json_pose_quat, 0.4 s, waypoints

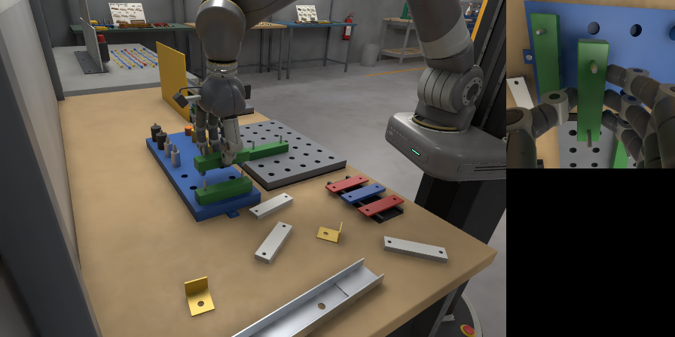R 660 109 963, 2 -4 -100, 39 -92 4, 24, tips 0 -25 176, 30 23 178, 0 23 178, -30 23 178. Base. Camera 677 758 1282, -12 -87 -48, -99 12 3
{"arm": {"position": [0.660, 0.109, 0.963], "rotation": [0.021, 0.980, 0.199, 0.006], "gripper": 0.024, "thumb": [0.000, -0.025, 0.176], "index": [0.030, 0.023, 0.178], "middle": [0.000, 0.023, 0.178], "ring": [-0.030, 0.023, 0.178]}, "base": [0.000, 0.000, 0.000]}

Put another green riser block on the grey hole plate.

{"arm": {"position": [0.523, 0.070, 0.956], "rotation": [0.021, 0.980, 0.199, 0.005], "gripper": 0.009, "thumb": [0.000, -0.006, 0.169], "index": [0.030, 0.012, 0.174], "middle": [0.000, 0.012, 0.174], "ring": [-0.030, 0.012, 0.175]}}
